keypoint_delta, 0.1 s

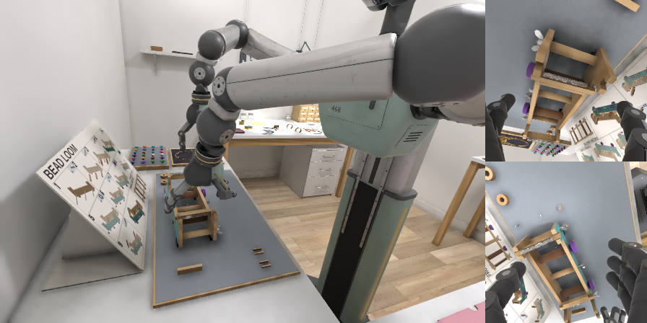R -118 254 732, 1 100 0, 100 -1 3, 99, tips 0 -59 145, 23 58 147, 0 58 147, -23 58 147. L -91 320 516, -21 92 32, -80 2 -60, 124, tips 0 72 145, 23 -100 131, 0 -70 147, -23 -100 131. Camera 456, 3 37 93, 100 -9 0

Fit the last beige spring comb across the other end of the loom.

R500500500496500500505500500t500500500i500500500m500500500r500500500 L495504496494498521523500494t500501499i500497497m500500500r500497497
